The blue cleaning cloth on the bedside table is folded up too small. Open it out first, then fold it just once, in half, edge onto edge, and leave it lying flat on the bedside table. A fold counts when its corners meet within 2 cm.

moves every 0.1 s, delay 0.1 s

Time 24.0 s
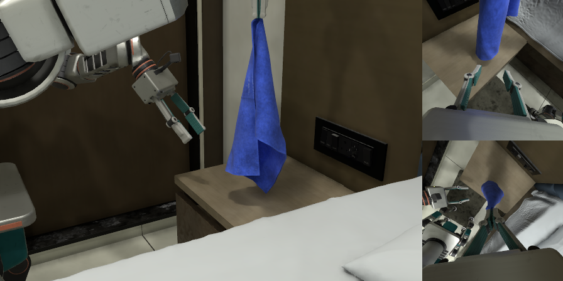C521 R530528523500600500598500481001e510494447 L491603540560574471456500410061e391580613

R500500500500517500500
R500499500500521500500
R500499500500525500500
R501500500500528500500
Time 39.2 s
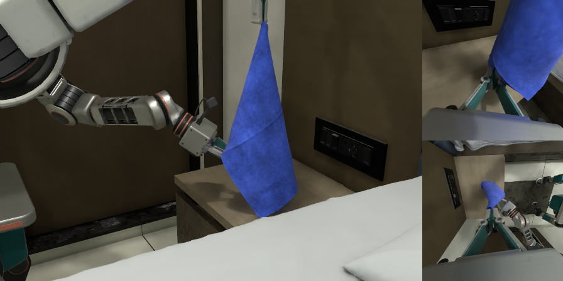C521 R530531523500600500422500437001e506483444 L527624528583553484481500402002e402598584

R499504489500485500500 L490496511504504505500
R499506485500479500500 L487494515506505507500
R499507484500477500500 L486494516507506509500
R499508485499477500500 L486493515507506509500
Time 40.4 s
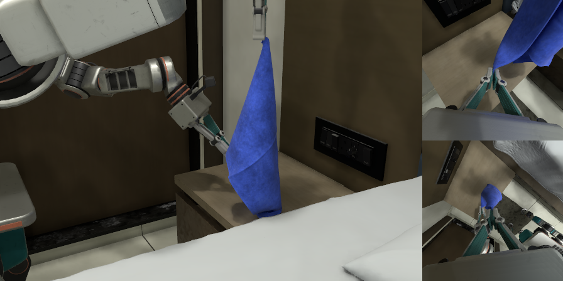C521 R529538511500600500477500403001e514495430 L515618540565574484464512407002e406583601

R498511486500476500500 L485488511507506509500
R497511486500476501500 L486487509507506509500
R497511487499476501500 L486487510507505509500
R497511487499477500500 L486486509507505509500
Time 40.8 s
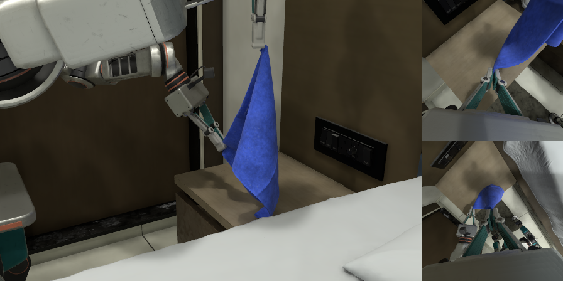C521 R528542505500600500508500400001e516500425 L509613544556582486456515412002e408577605

R497511487500477500500 L485486509507506510500
R497512487500477500500e505521487 L485486509507506510500
R497512487500476500500e505522489 L486486508506506509500
R497512487499476500500 L486486508506506509500
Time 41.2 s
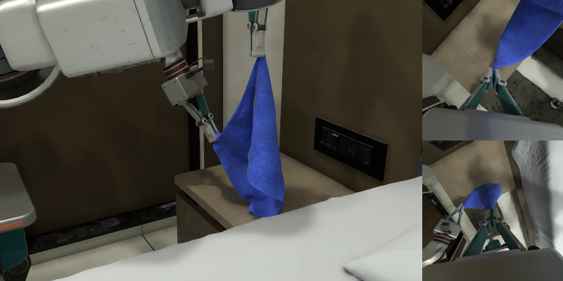C521 R527546501501600500535500406001e518506421 L504608547546588490448518416002e412569608

R497512488499476500500 L486485507507506509500
R497512488499477501500 L486484507507506509500
R497512488500477501500e501511487 L486484506507506509500
R497513488500477500500e501511486 L487485506507506510500
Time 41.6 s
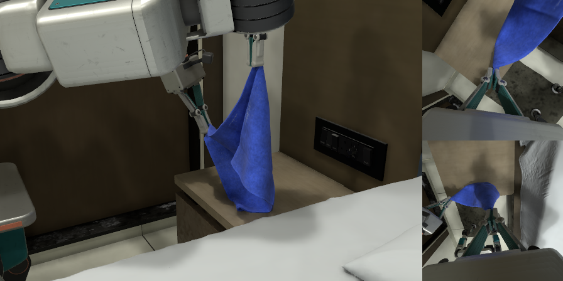C521 R526549497501600500557499418001e519512417 L500604549538592493442518421002e415561610

R497512488500477500500e500508484 L487484505507505510500
R496513488500476500500e500509486 L487484505507505509500
R497512488500476500500e500510487 L487484505507505509500
R496512488500476500500e500510487 L486483504507506509500
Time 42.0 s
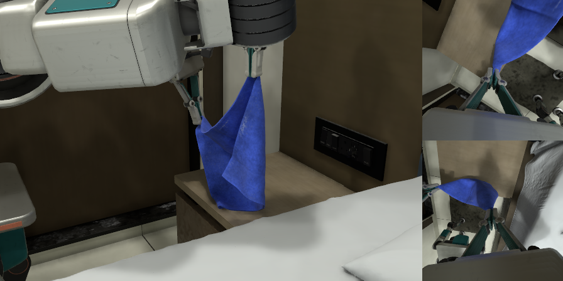C521 R525554492500600500580500439001e519516413 L495598552526596500434518427002e419552610

R497513488500477500500e500510488 L487483504507506509500
R497513489500477500500e499509487 L487483504507506509500
R496512489500477500500e499511488 L487483504507506509500
R496512489500477500500e499512489 L487483504507506509500
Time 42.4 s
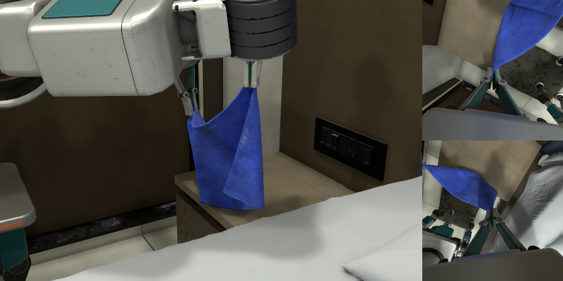C521 R524559488501600500593500464001e519519408 L490592553517598506428517433002e423543610

R496513489499476501500e499511489 L487484503506506510500
R496514489499476501500e499512489 L487483503506505510500
R496513489500476500500e499513490 L487482502507505509500
R496513489500477500500e498512488 L487482502507506509500
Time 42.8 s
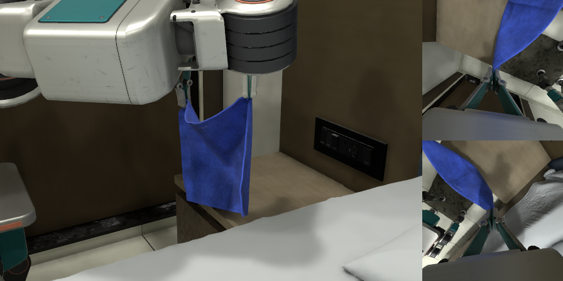C521 R523562485500600500599500488001e519523404 L486587554508599512422514438002e426533608

R496513489500477500500e498509489 L487483502507506509500
R496513489500477500500e497510488 L488482502507506509500
R496513489500476500500 L487483502507506509500
R497514489500476500500 L488483502507506509500
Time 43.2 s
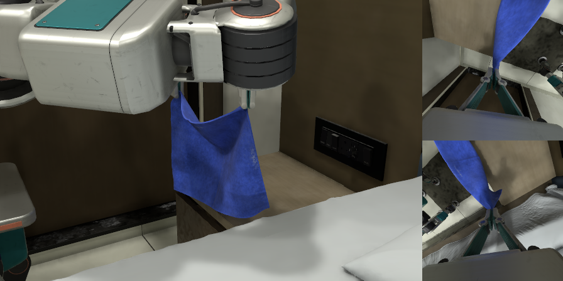C521 R521567481500600500598500519001e518527400 L481580555498598521417510446002e429523606

R496513490500478500500 L488484501506505509500
R497509493500485500500 L492488501504503506500
R498505497500492500500
hold
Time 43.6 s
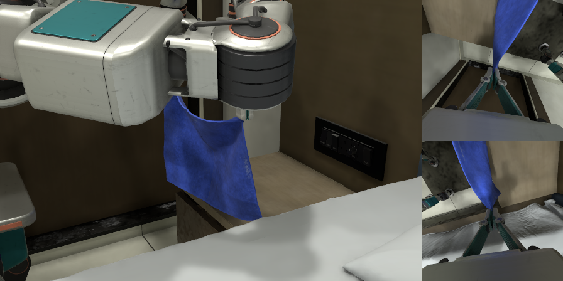C521 R520572478500600501590500543001e517532397 L477575555491595528413506451002e430514602

hold
hold
L500500500500501500500
hold
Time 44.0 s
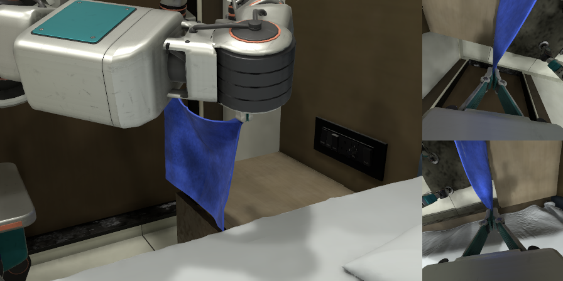C521 R520572477500600500589500545001e517533397 L477574555490595529413505451002e430513602

hold
hold
hold
hold
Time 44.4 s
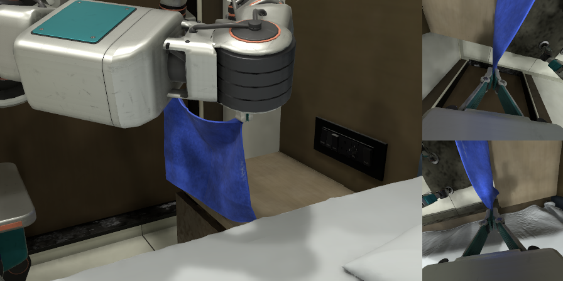C521 R520572477500600500589500545001e517533397 L477574555490595529412505452002e430513602

hold
hold
hold
hold
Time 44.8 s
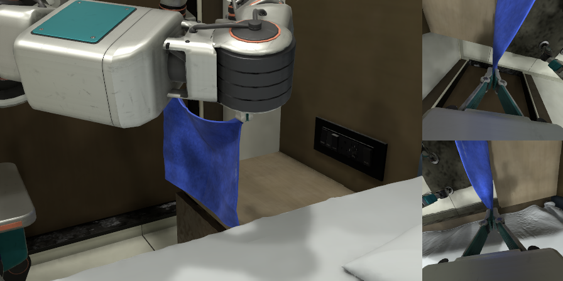C521 R520572477500600500589500545001e517533397 L477574555490595529412505452002e430513602

hold
hold
hold
hold
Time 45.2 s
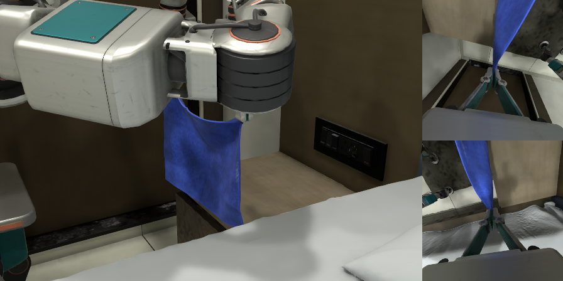C521 R520572477500600500589500545001e517533397 L477574555490595529412505452002e430513602

hold
hold
hold
hold
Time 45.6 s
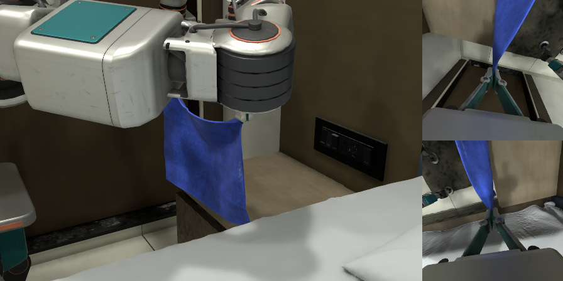C521 R520572477500600500589500545001e517533397 L477574555490595529412505452002e430513602

hold
hold
hold
hold
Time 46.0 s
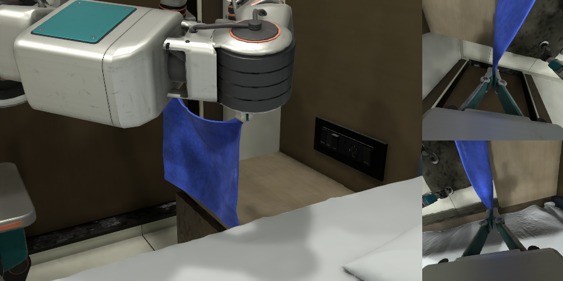C521 R520572477500600500589500545001e517533397 L477574555490595529412505452002e430513602

R498517498500500499500 L497516499500500499500
R496534497501500498500 L495533498500500498500
R496548496502500497500 L494547498500501497500e499541507
R497550497503499496500 L495550499500501496500e497546507
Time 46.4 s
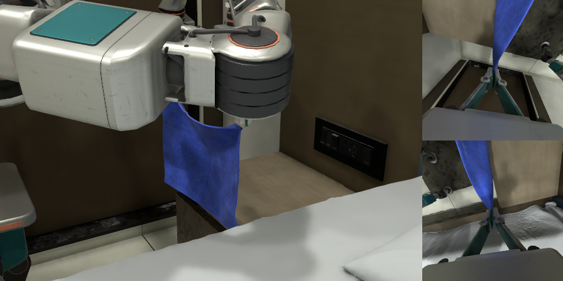C521 R519577477501600501589499545001e517536396 L476579555491595529413506452002e430516603

R498550497503499496500e488544490 L497549500500501495500e495547506
R500551499502500496500e486544492 L499549501500501495500e494547505
R504552500502500496500 L503550503500501496500e492548503
R507551503502500496500 L506549505500501496500e491548501
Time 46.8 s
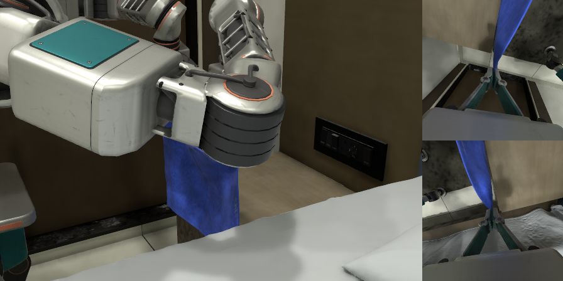C521 R519594476505600503589494545001e513551392 L475596555496596529413511453002e429532605

R512548505502500495500 L511547508500500495500
R516547508502500495500 L515546511500500495500
R523544512502500495500 L522542514500501495500
R528539515503500495500 L527537516500501495500
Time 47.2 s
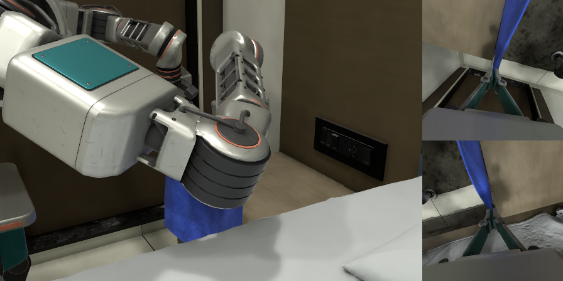C521 R522611478509599505589490545001e508564392 L478612557500596529413514452002e426548605

R533533518503500496500 L532532519500501495500
R537529520503500496500 L535528521500501495500
R540523521503500495500 L538523523500501495500
R541520522503500495500 L540519523500501494500
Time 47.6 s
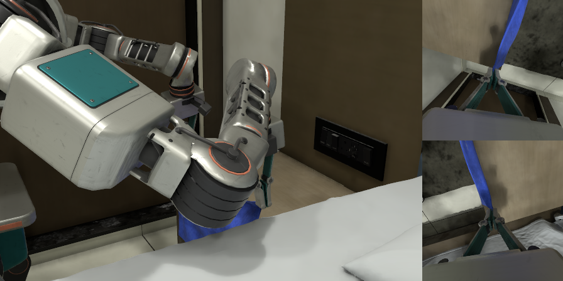C521 R533624483513599508588485544001e505573397 L488624563504596529414518453002e424559602

R543516523503500495500 L542516524500501494500
R543514525503500495500 L543513524500501494500
R544512525503500495500 L543512524500501494500
R545511525503500494500 L543511525501501494500
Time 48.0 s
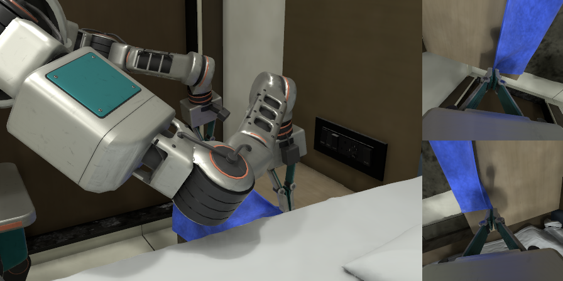C521 R545630490516598510588481544001e504576406 L500630570508596528414521453002e425564597

R545510525 L543510524501501494500
R545510525502499495500 L543510525500501494500
R545510525503500495500 L544510524500501494500
R544510525503500494500 L544510524500501494500
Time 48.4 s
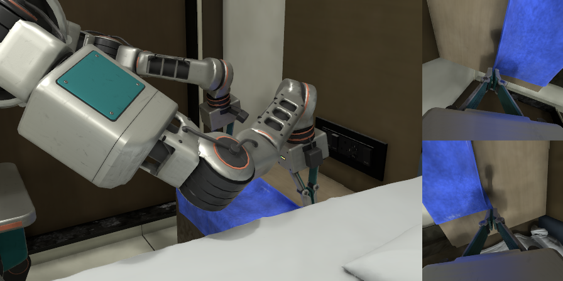C521 R562635499521597512587476544001e505576418 L516635579513595528415526454002e429564591

R544511525503500494500 L544510523501501494500
R542511524503500494500 L541510523501501494500
R535509520503500495500 L534509519501501494500
R526506514502500495500 L525506514501501494500
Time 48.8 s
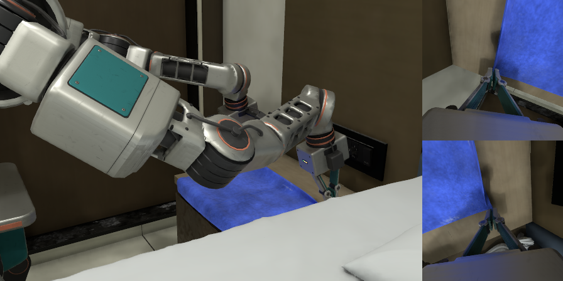C521 R576639507526596515585471543001e506573432 L530639587518594528416529454002e437562580

R515503509502500496500 L515502508
L508500504
hold
hold
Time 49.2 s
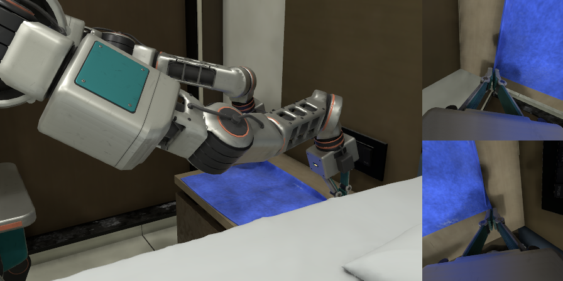C521 R583641511529594517584466542001e506571438 L537641591522593528417534455002e440560574

hold
hold
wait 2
R502500501 L504500503500501497500
R504501501 L507501506499501496500
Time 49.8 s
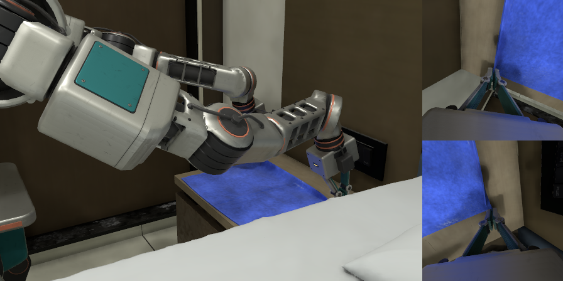C521 R583641511530594517584466542001e506571438 L537641591523593528418534455002e440560574

R506501502 L510502508499502494500
R507501502500500500532 L511501507498501494532
R506499503 L509500506
R505497504500501499533 L507498505499499497533
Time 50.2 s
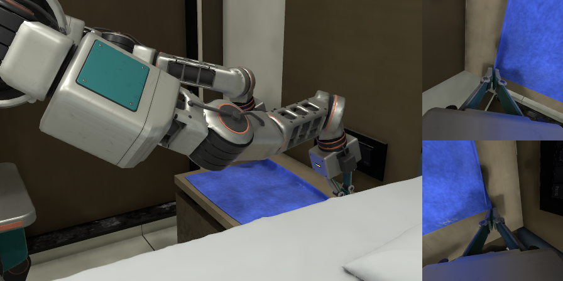C521 R585641511529594517584466542001e506570440 L540641593528592527419538456002e439560575

R504495502502507500500 L505495502497494497500
R503493500505513502503 L502493502495488496511
R502492499507518503500 L501493501493483495500
R501492499507519503500 L500492501493481495500
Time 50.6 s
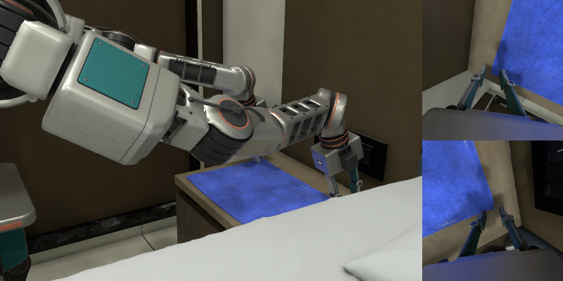C521 R586640512530594517587466536035e507569442 L541640594530592525423539449036e440559574

R500492500507520503500 L500492501492480494500
R500492499507520503500 L500491501492480494500
R500492499508520503500 L500492501492480494500
R500492500508520503505 L500491500492480495505
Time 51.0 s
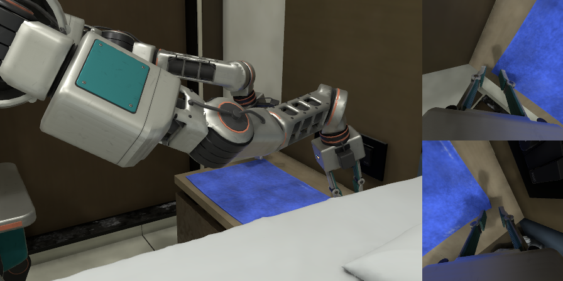C521 R586637512531593518594467512035e507570440 L542637594531592524440538430036e439559577

R500492500507520504500 L499492500492481495500e497497509
R499492500507520504503 L499492500492481495503
R499492500507520503500 L499492500493480494500
R499492500507520503500 L499492499492480494500
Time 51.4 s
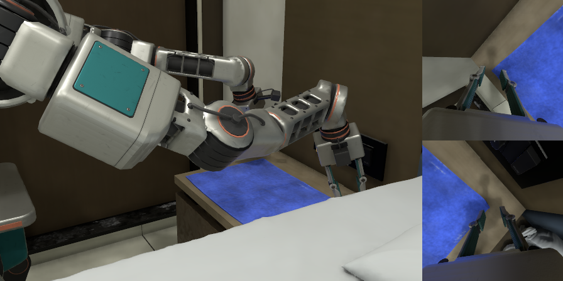C521 R586634512531593519595471486040e506571439 L541634594531592523460534415041e438558580

R499492499507520503500 L499492499492480494500
R498492500508519503500 L499492499492481495500
R498492499508519503500 L499492499492481495500
R498493499507520503503 L498493499492480495500
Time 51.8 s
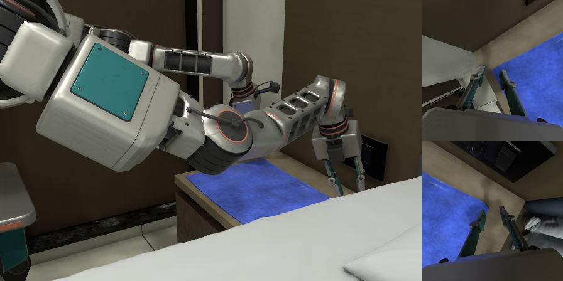C521 R586631512533592519589476462038e506572438 L541631594532592522484528405039e437559583

R497493499507520504500e500502496 L497493498492480494505
R496493500507520504500 L498493497492480494503
R496493499507520503500 L498493496492481494500
R495493501508520503500 L497493496492481494500
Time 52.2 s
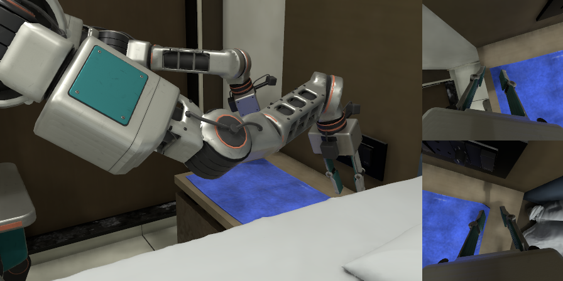C521 R585629511534592520579484440041e506573436 L540629593533592521508519402045e435560585

R494494500508520503500 L497494495492481495500e495501507
R493495500508520503505 L496495495492480495500
R493496500507519503500 L496496495492480495500
R493497500506518503500 L496497494493481495500
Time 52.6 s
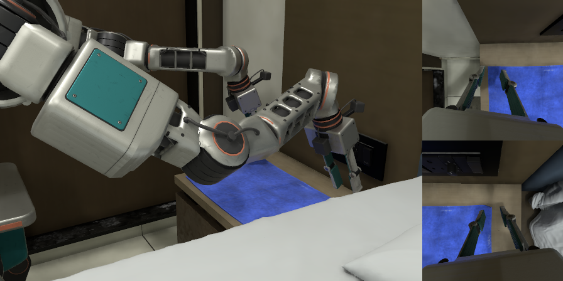C521 R583627511535591520562493422041e504576435 L539627592535592520532508406042e433561588

R495498501505513502497 L497498496495487496500
L499498498497493498505
L500499499499498499500
hold
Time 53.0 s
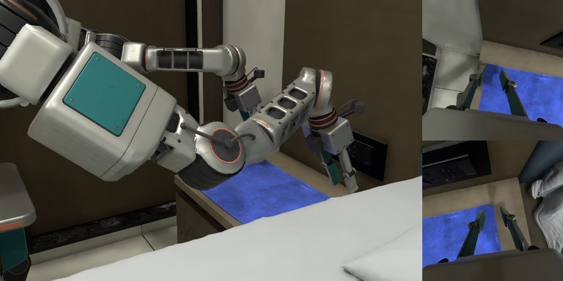C521 R581626511536591520548500413043e503578435 L538626590536591520548500412043e431563589

L500501500500500500497
hold
hold
hold
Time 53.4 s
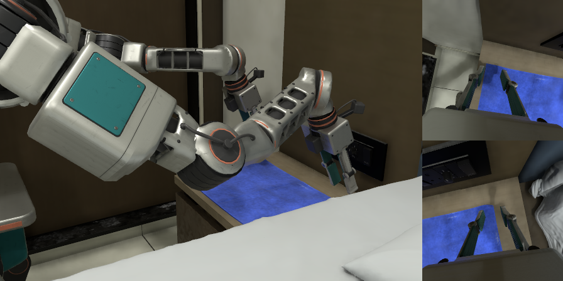C521 R581626511536591520548500412044e503578435 L538626590536591520548500412044e431563589

hold
R498514504499500501490 L502510502500500501490
R496527508499500502480 L503520504499500502480
R494539511498499503500 L505529505
R495539511 L506530505499499502500
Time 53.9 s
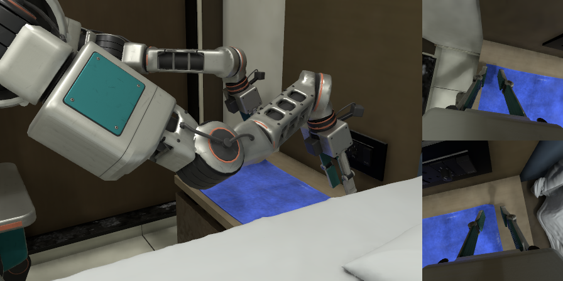C521 R581628512536591519548500412044e502578437 L539627591535591520548500412030e432563587

R503527512 L507524505
R511516512500500501500 L508518505
R518506512 L509514506500500500500
R519504511500500500500 L508512505
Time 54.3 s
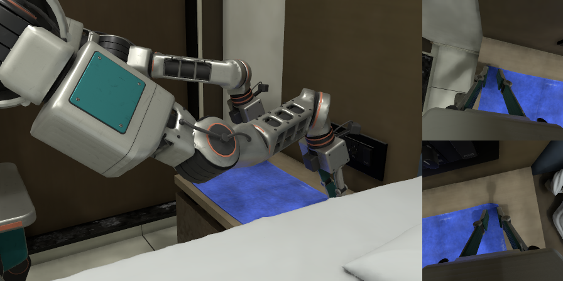C521 R581640516533593518549500413023e501577443 L541638593533593519549500413024e436562580

R514505507 L505512503
R507507503 L502511502
L501508501
R501503500
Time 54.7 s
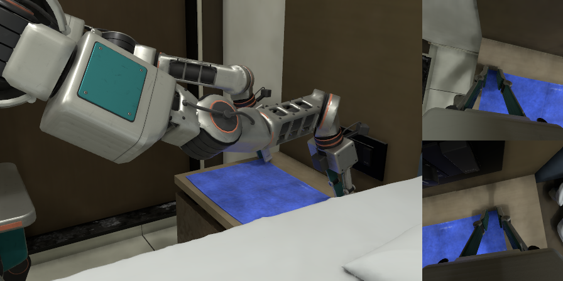C521 R586642519533593518549500413024e502571451 L543641594533593518549500413024e441559572

hold
hold
hold
R499502501500500500493 L501502499500500500492
R499503502500500500490 L502502497500500500490
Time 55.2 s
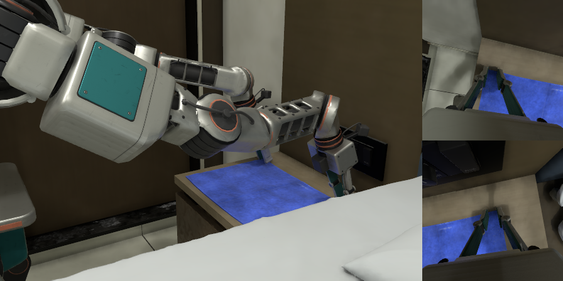C521 R586642519533593518549500413024e502571452 L543642594533593519549500413024e441559571

R498503503500500500490 L502503496500500500490
R498503504500500500490 L502502496500500500493
R498503504500500500493 L501502496
R497503505500500500493 L501502497500500500495
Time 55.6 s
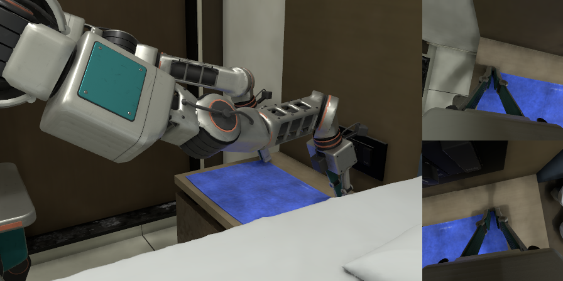C521 R586642520533592518549500413013e502571452 L544643593533593518549500413004e442558568

R497503505500500500495 L501502496e504495489
R497503504 L501502496e506493485
hold
hold
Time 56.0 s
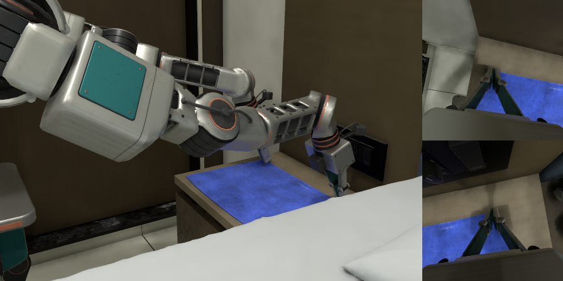C521 R585643522534592518549500413002e502570453 L544643592533592519549500413002e443557565

hold
R499503501
hold
R499503501500500501500
hold
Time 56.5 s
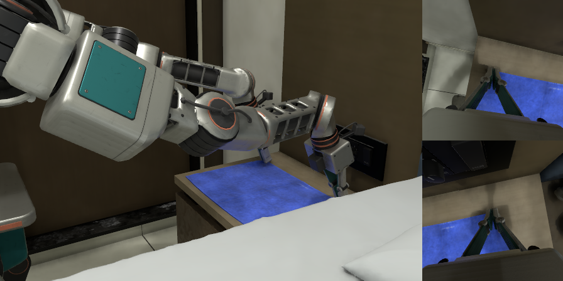C521 R585643522534592518549500413002e501570453 L544643592533592519549500413002e444556564

hold
hold
R497497499 L499496498e490514520
R494490497500500500500 L496490497e481524535
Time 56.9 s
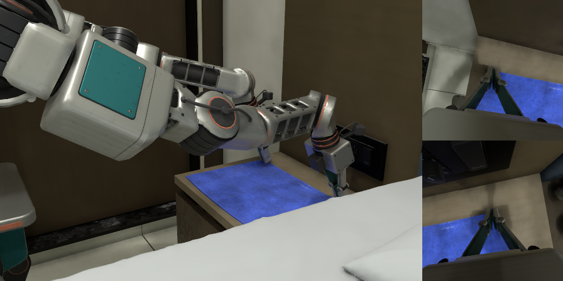C521 R585643522533593518549500413002e501570454 L544643592533592519549500413002e444556564

R492484495 L493484497e476526541
R492480494501500499500 L491480496500500499500e479520534
R489478492 L488478494500500499500e479516530
R482475489501500499500 L481475490500500499500
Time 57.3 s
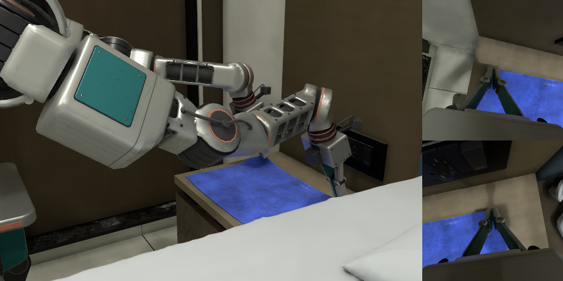C521 R583638521534592519549500413002e502574448 L543638590534592519549500413002e437564576

R474471484 L473471487501500499500
R468472480500500499500 L465472483501500499500
R464476477501500499500 L461476481501500499500
R460483476 L458482479
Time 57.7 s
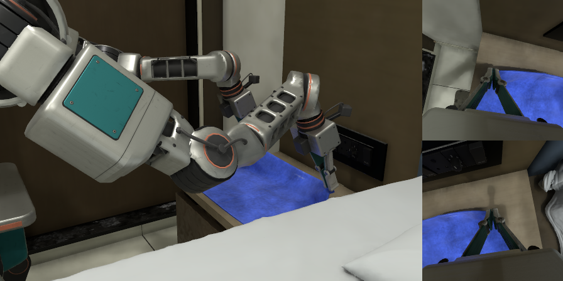C521 R573628515536591520549500413002e500581438 L533628586536591520549500413002e428571587

R458488475500500499500 L457488477500500499500e471519518
R457494475500499499500 L456494477e472518515
R457500475500499499500 L456501476501499499500e472519512
R457507474501500499500 L456507476
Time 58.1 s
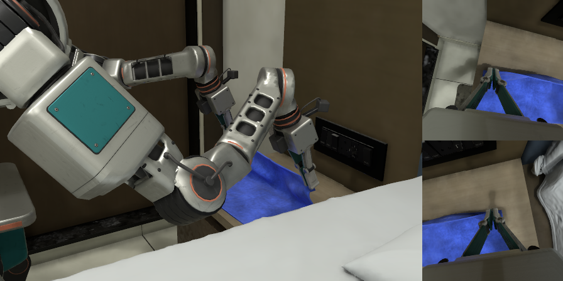C521 R559623507538590521549500413002e495589425 L518623578538590521549500413002e417578594

R458513475e480518463 L457514476501499500500
R459519476500500499500 L459519477501500500500
R501501499500500500500 L503499501500500500500
hold
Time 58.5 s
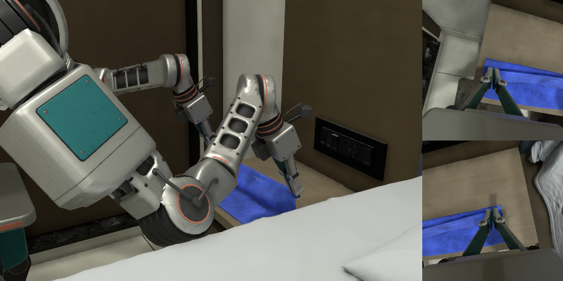C521 R551625502539590522549500413002e490594417 L504627570539589522550500413002e407585596

R499499501
L505499501
hold
R500500500
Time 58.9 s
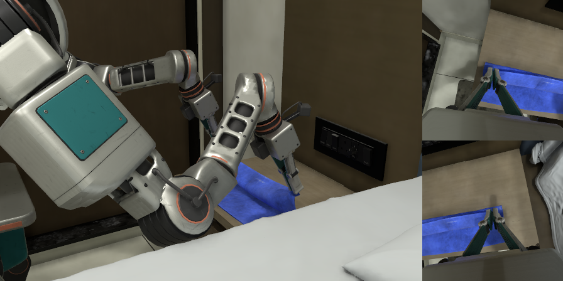C521 R551624503539589523550500413002e490594417 L509625574539590522550500413002e410583596

R499497502
R498494504
R498492506
R499494504
